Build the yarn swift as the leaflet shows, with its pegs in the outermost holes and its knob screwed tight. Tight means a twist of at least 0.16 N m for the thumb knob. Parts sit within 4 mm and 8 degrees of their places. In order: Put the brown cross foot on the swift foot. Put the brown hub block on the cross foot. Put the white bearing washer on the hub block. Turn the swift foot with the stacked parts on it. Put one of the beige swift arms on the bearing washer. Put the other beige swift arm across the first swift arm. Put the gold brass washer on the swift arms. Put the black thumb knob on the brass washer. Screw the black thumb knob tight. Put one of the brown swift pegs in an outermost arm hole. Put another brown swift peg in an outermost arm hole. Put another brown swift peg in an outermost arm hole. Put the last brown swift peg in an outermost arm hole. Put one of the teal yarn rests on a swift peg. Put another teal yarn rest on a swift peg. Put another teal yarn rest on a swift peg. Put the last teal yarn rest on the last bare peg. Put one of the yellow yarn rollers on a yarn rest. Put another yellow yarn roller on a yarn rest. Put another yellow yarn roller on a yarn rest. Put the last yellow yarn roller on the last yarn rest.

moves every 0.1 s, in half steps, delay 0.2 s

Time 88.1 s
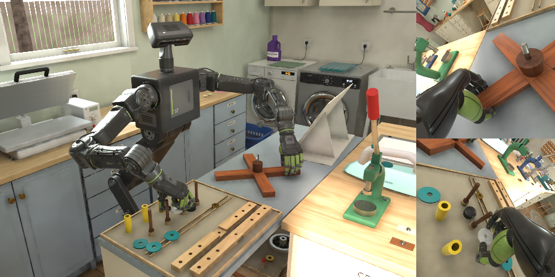C521 R473655493499600500600501507019t517523607i517569608m506545564r490542558l478541552e392620535 L574660574500600500489500599039t515481625i521428626m504426624r488428622l472430609e565600673

R500448502
R500448502
R498456502
R499468504
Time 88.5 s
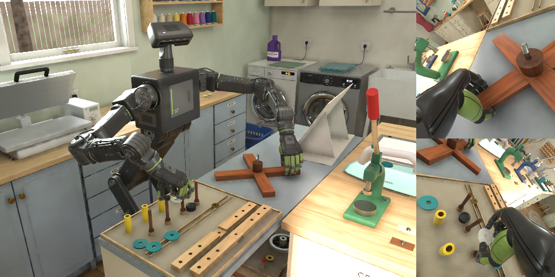C521 R472644493500600500600501507019t517523607i517569608m506545564r490542558l478541552e393617534 L574660574500600500489500599039t515481625i521427626m504426624r488428622l472430609e565600673

R499482504
hold
hold
hold
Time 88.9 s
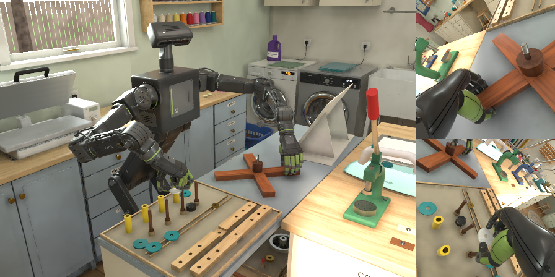C521 R472638493500600500600500507019t517523607i517569608m506545564r490542558l478541552e394614532 L574660574500600500489500599039t515481625i521428626m504426624r488428622l472430609e565600673

R503496508
R510492515
R518488524
R525484531
R534482539
